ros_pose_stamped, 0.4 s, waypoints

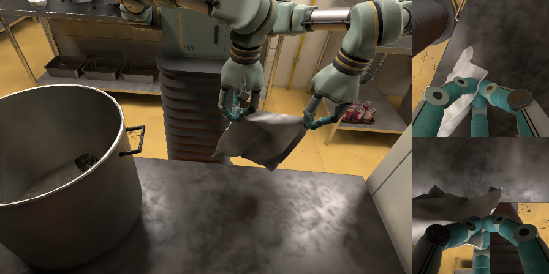R 475 125 303, 0 0 -100, -50 -87 0, 1, tips 0 -6 147, 7 6 147, -8 7 147. L 475 308 297, 0 -14 -99, 50 86 -13, 0, tips 0 4 148, 8 -6 148, -5 -4 149. Camera 960 82 693, -72 -4 -70, -9 100 3
right_pose: {position: {x: 0.4748, y: 0.1251, z: 0.3033}, orientation: {x: -0.966, y: 0.257, z: -0.001, w: 0.001}}
right_gripper: {position: 0.0011}
right_thumb: {thumb_x: 0.0000, thumb_y: -0.0061, thumb_z: 0.1473}
right_index: {index_x: 0.0075, index_y: 0.0057, index_z: 0.1470}
right_middle: {middle_x: -0.0076, middle_y: 0.0068, middle_z: 0.1469}
left_pose: {position: {x: 0.4751, y: 0.3082, z: 0.2974}, orientation: {x: 0.257, y: 0.964, z: -0.070, w: 0.017}}
left_gripper: {position: 0.0000}
left_thumb: {thumb_x: 0.0000, thumb_y: 0.0040, thumb_z: 0.1476}
left_index: {index_x: 0.0084, index_y: -0.0060, index_z: 0.1483}
left_middle: {middle_x: -0.0049, middle_y: -0.0040, middle_z: 0.1490}

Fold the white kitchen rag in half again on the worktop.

right_pose: {position: {x: 0.5247, y: 0.1230, z: 0.2928}, orientation: {x: -0.964, y: 0.257, z: -0.061, w: 0.018}}
right_gripper: {position: 0.0439}
right_thumb: {thumb_x: 0.0000, thumb_y: 0.0256, thumb_z: 0.1238}
right_index: {index_x: -0.0280, index_y: -0.0165, index_z: 0.1124}
right_middle: {middle_x: 0.0275, middle_y: -0.0162, middle_z: 0.1130}
left_pose: {position: {x: 0.5287, y: 0.3074, z: 0.2945}, orientation: {x: 0.261, y: 0.961, z: -0.053, w: 0.073}}
left_gripper: {position: 0.0530}
left_thumb: {thumb_x: 0.0000, thumb_y: -0.0287, thumb_z: 0.1228}
left_index: {index_x: -0.0307, index_y: 0.0178, index_z: 0.1099}
left_middle: {middle_x: 0.0352, middle_y: 0.0203, middle_z: 0.1075}
